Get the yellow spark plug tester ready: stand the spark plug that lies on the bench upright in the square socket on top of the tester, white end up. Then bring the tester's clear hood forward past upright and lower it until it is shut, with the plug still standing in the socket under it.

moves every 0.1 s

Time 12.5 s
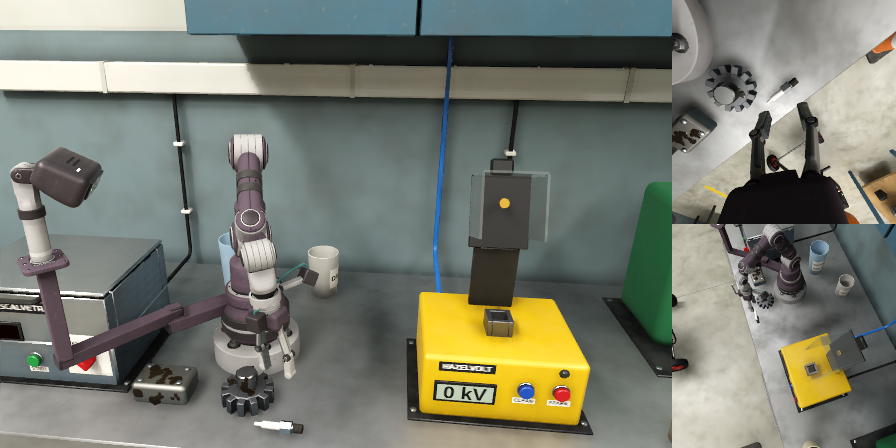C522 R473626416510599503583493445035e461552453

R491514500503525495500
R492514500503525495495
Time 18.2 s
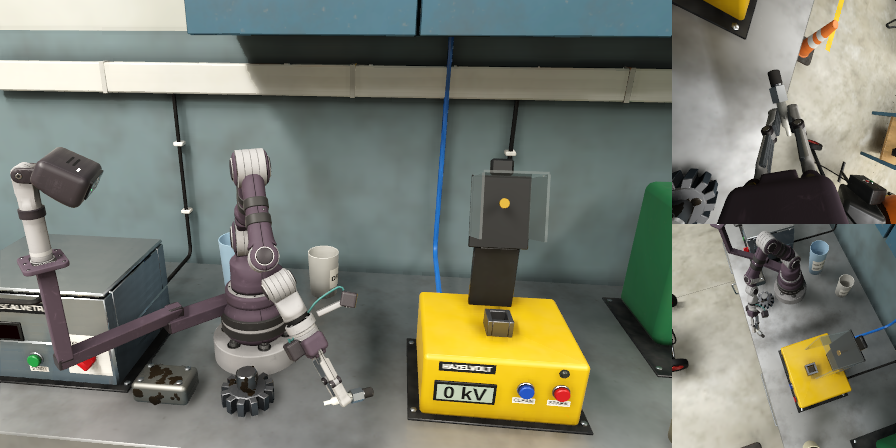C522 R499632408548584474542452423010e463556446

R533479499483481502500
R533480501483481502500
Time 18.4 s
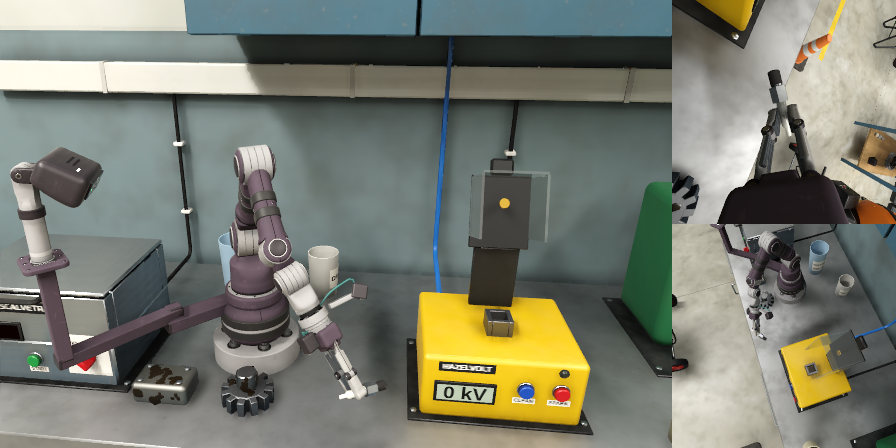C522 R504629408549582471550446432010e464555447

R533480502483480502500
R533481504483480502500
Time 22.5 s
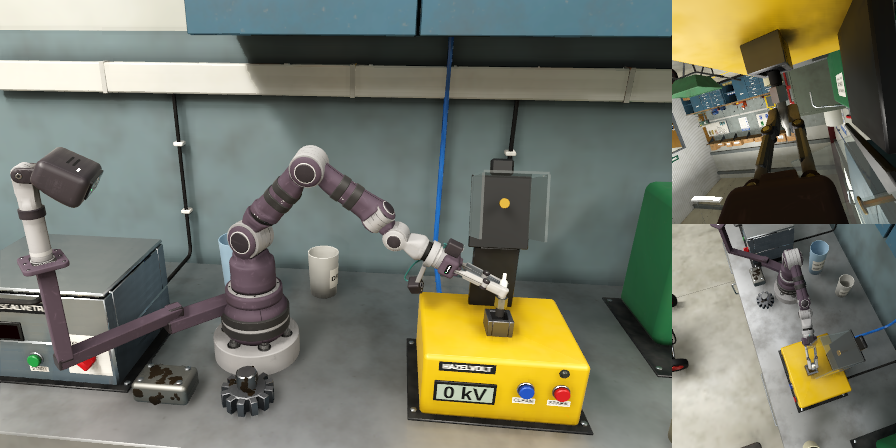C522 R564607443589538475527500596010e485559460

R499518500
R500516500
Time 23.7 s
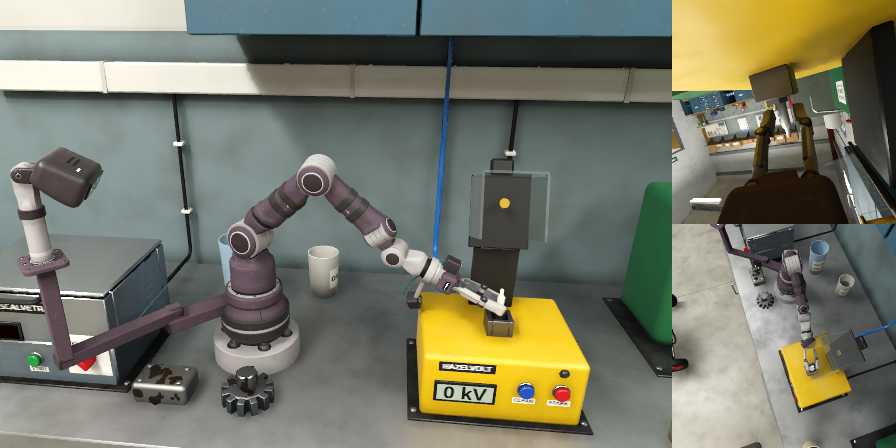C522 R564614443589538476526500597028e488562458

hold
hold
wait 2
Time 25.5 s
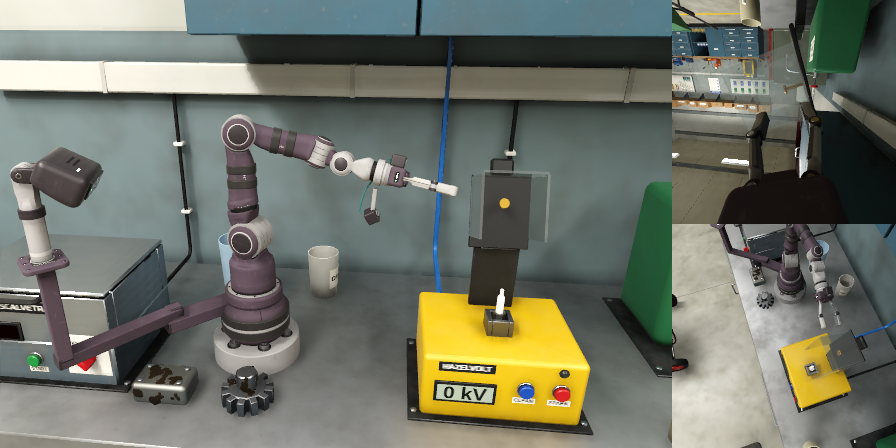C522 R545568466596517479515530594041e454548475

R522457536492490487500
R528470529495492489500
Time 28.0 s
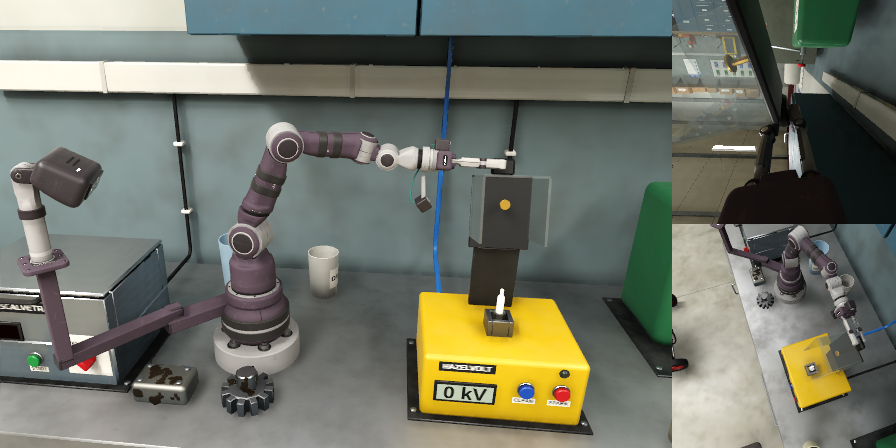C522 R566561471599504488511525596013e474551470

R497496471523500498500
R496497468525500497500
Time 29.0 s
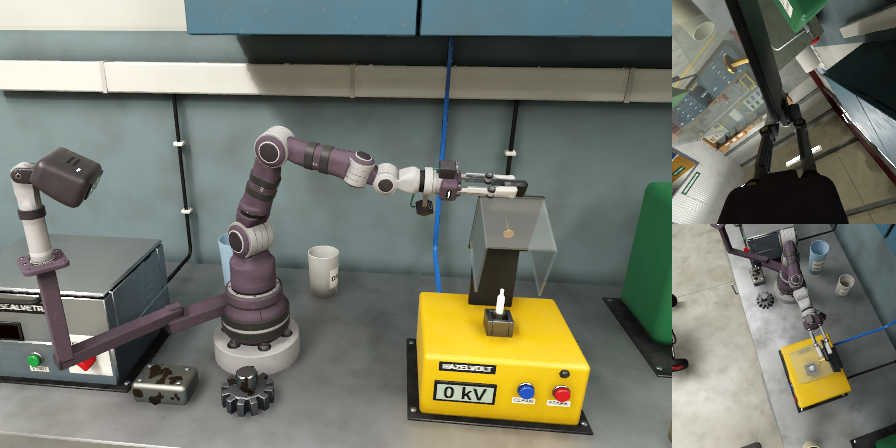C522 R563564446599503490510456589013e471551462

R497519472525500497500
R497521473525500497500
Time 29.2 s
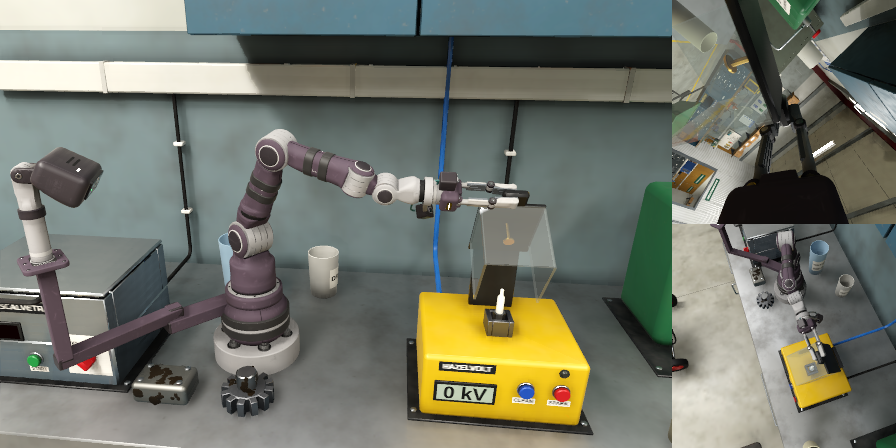C522 R563567441600503491509443582013e472552459

R497523475526500498500
R498524477525500498500
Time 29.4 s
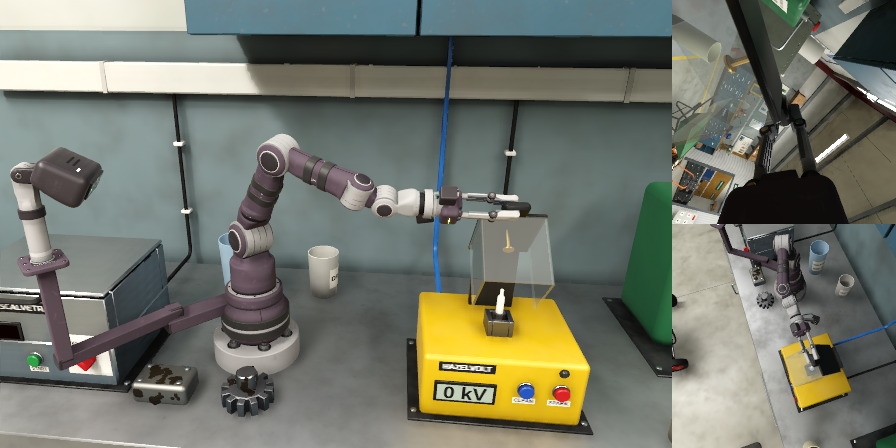C522 R562570437600502491508432573013e473553456

R498526479525500498500
R498527480525500498500
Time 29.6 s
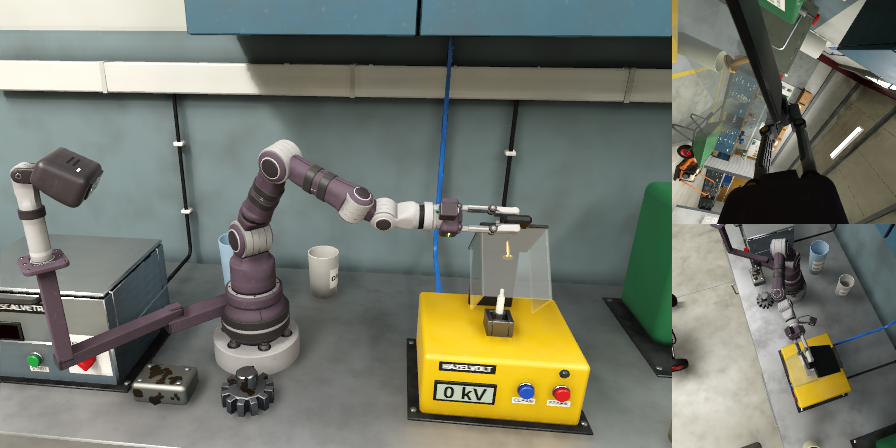C522 R562574433600502492507422563013e474555453

R498529482526500498500
R499530484526500498500
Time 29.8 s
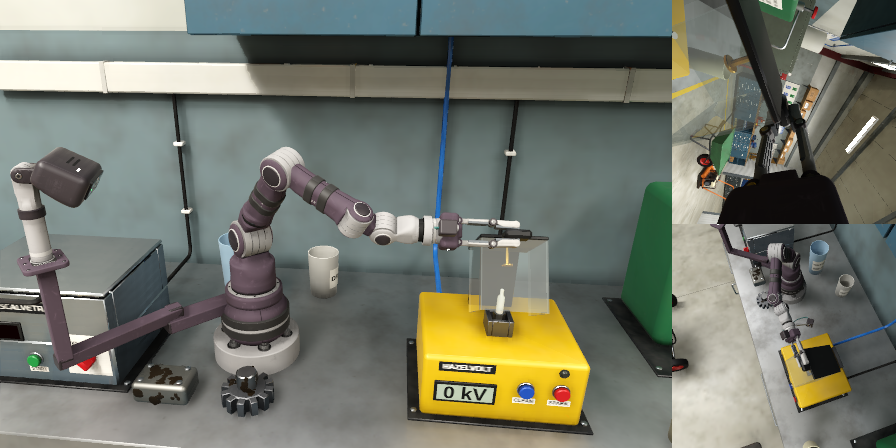C522 R562579430600501492505414551013e475557449

R499531487526500498500
R499532489525500498500
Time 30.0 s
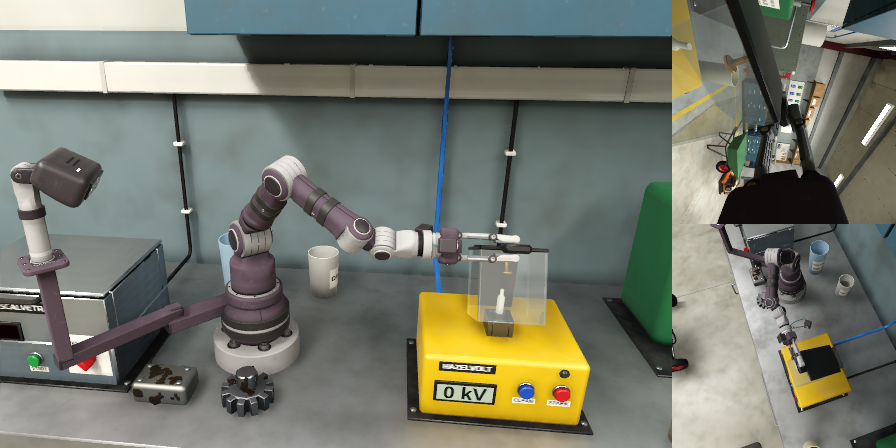C522 R561583428600501492504407538013e476560446

R499533491525500498500
R500533494525500498500
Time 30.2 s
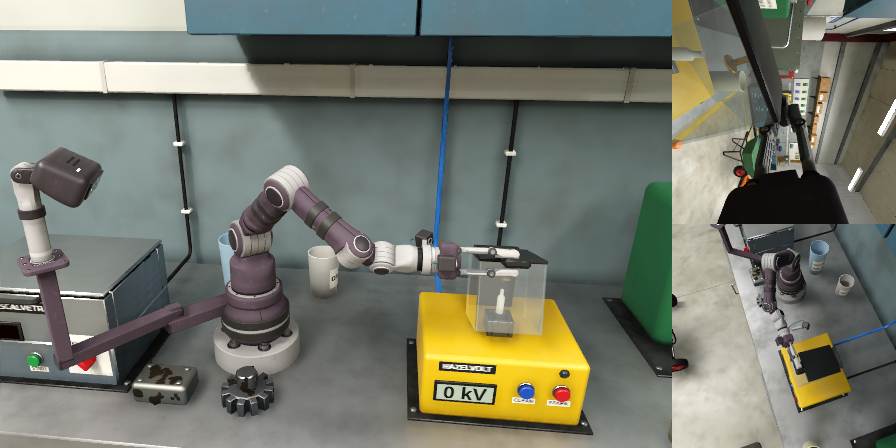C522 R561589426600500492502403524013e477563443

R500530496523500498500
R500526498519500499500
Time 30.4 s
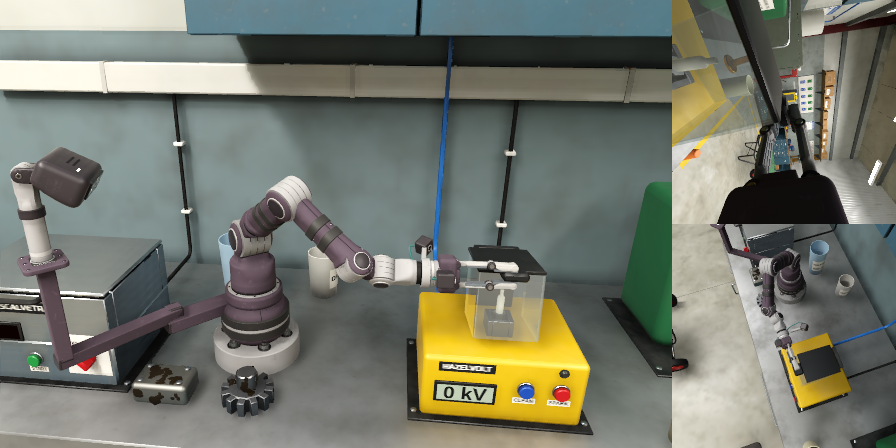C522 R561593426600500492501401511013e478566440

R500519500513500499500
R500512500508500500500
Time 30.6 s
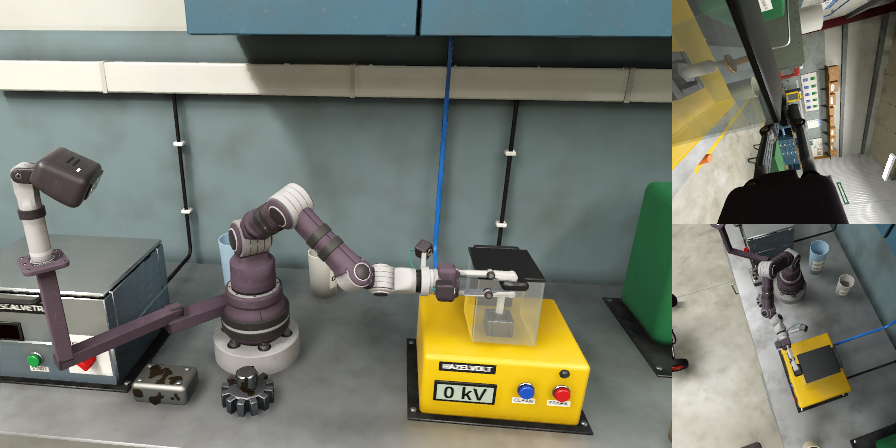C522 R561596425600500492500400504013e479569438

R500507501504500500500
hold
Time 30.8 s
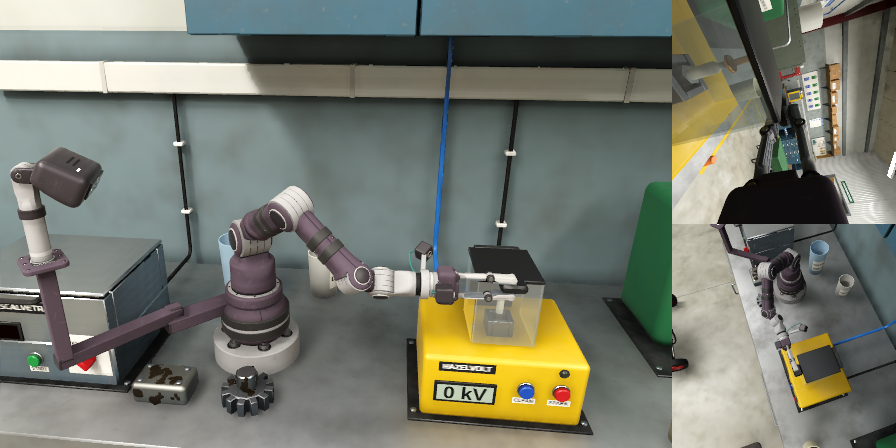C522 R561597425600500492500400502013e479570438

hold
hold
R500501501500500501516
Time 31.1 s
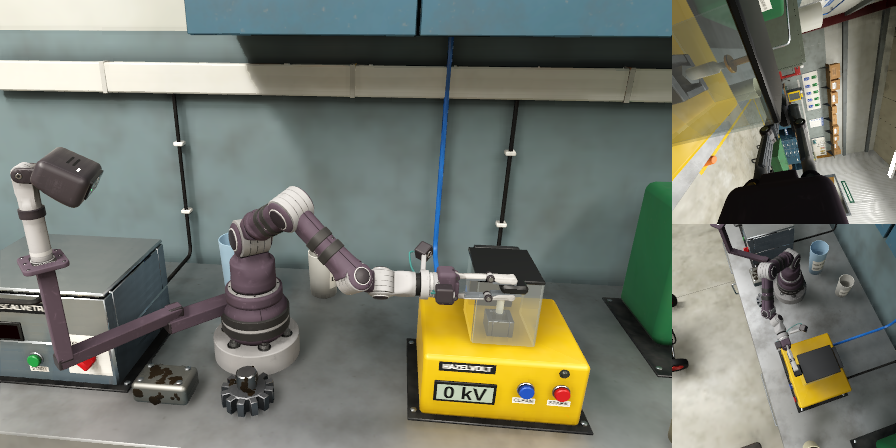C522 R561597425600500492500400502013e479570438

hold
hold
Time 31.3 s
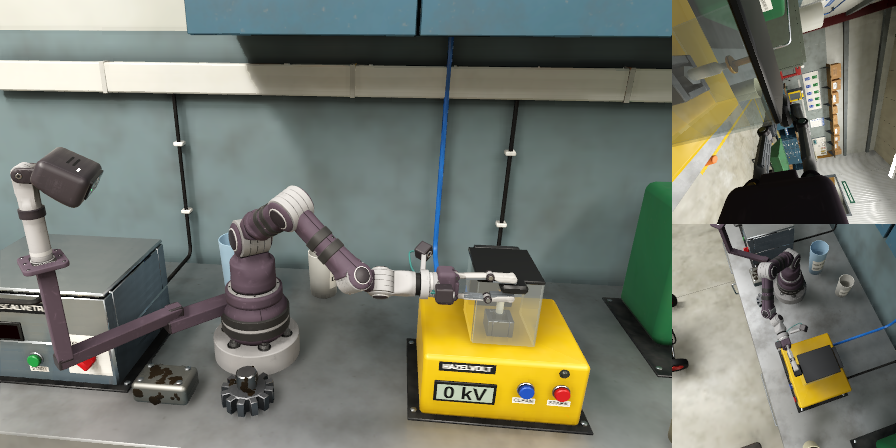C522 R561597426600500492500400501022e479570438

hold
hold
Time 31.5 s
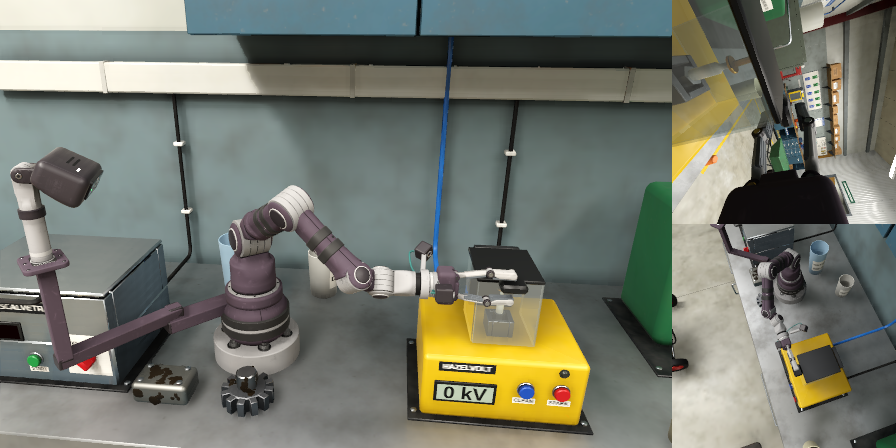C522 R561597426600500492500400502029e479570438

hold
R500500500500500500524
R494500500
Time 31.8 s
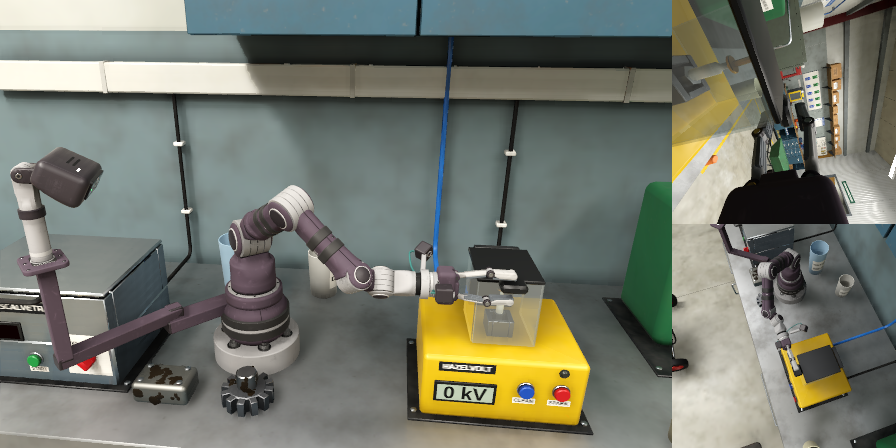C522 R561597426600500492500400502030e479570438

R486500501500500500540
R474500502500500500540
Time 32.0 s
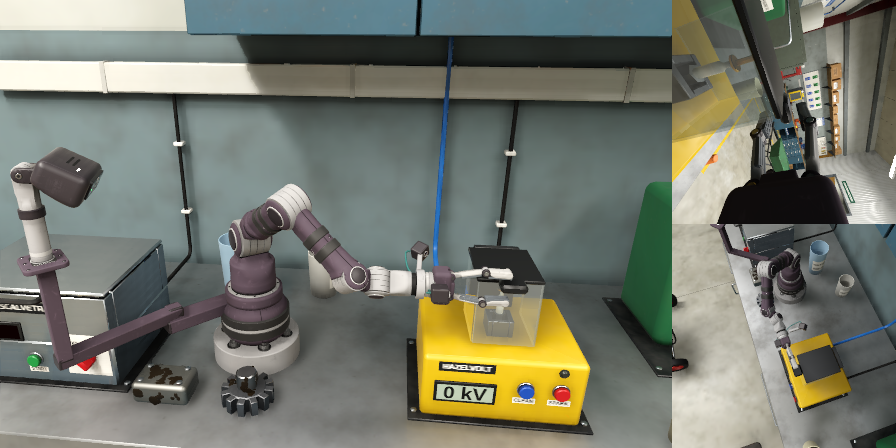C522 R558597426600500492501400502036e478569438

R464500503500500500540
R457500503500500500540
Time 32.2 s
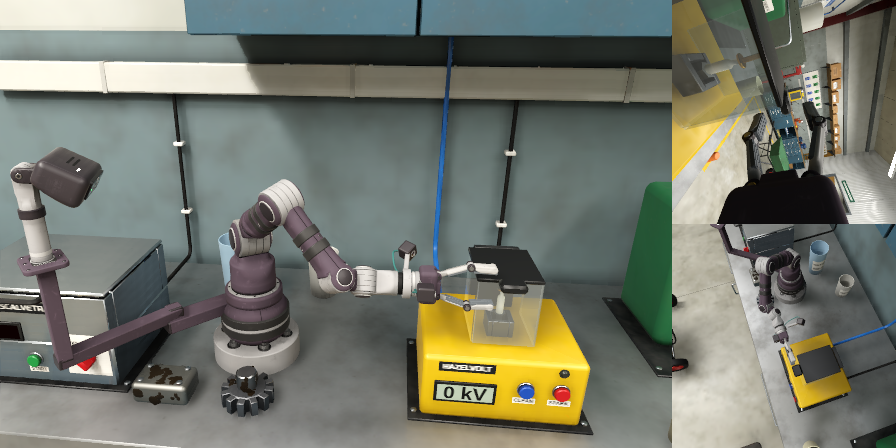C522 R552598426600501492501400502052e475567438

R456500503500500499540
R463500502500500499535
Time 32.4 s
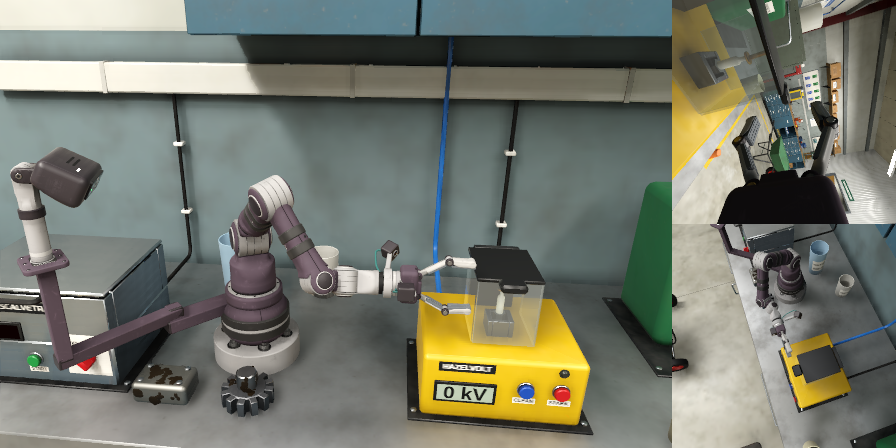C522 R545598427600500492500400502070e471565437

R473499502
R485499501
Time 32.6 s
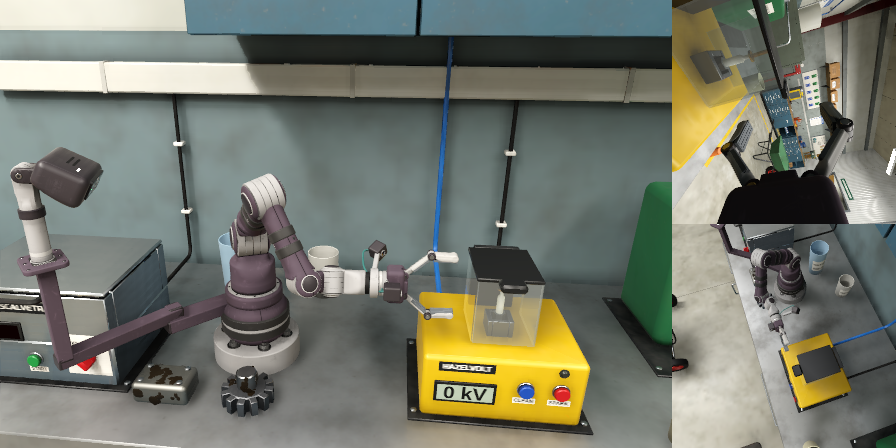C522 R541597427600500492500400502087e469564437

R493499501500499500500
hold
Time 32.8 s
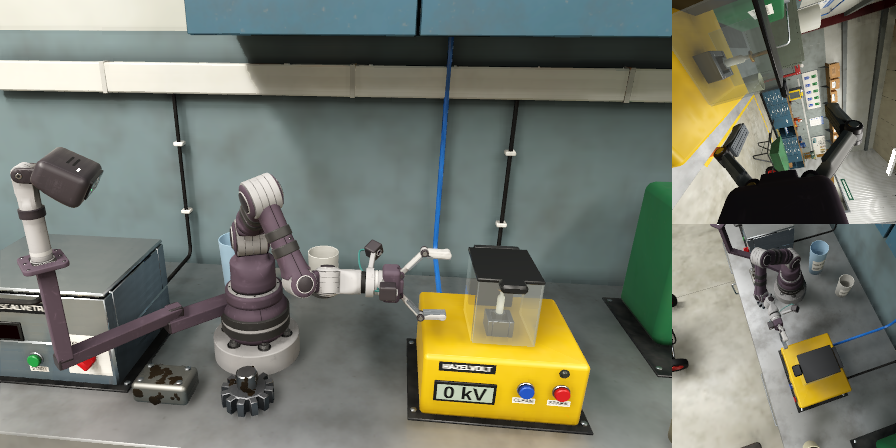C522 R540597427600500492500400501092e468564437

hold
hold
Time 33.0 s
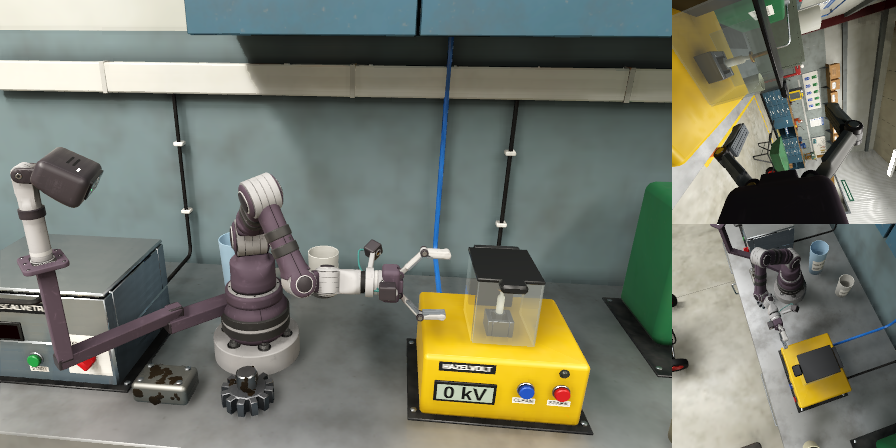C522 R540597427600500492500400501092e468564437

hold
hold
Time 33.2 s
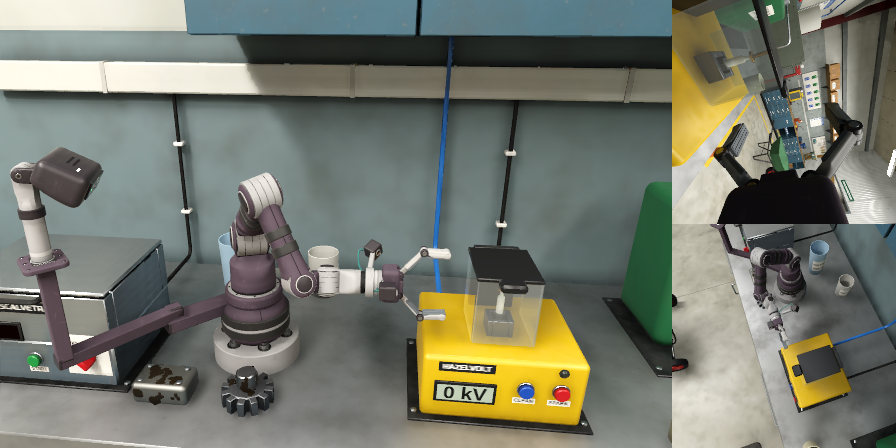C522 R540597427600500492500400502092e468564437

hold
hold
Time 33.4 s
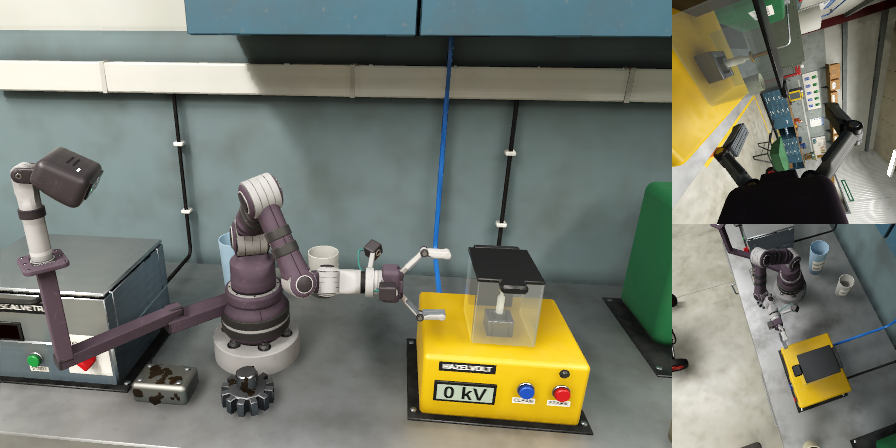C522 R540597427600500492500400501092e468564437

hold
hold
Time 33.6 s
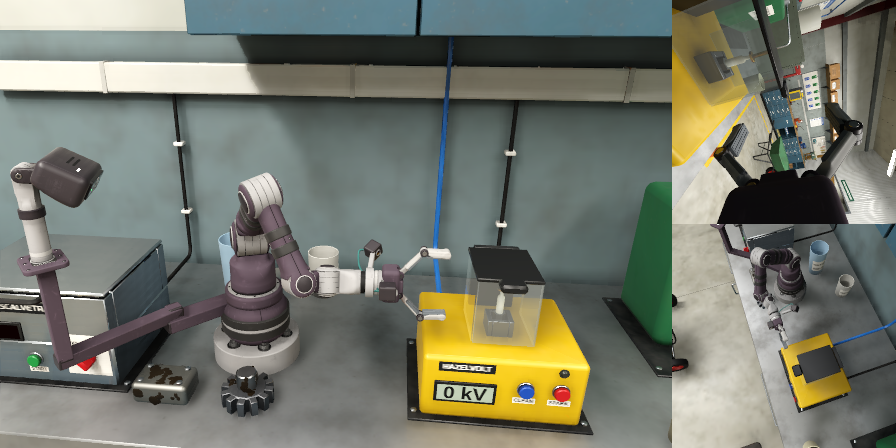C522 R540597427600500492500400501092e468564437

done
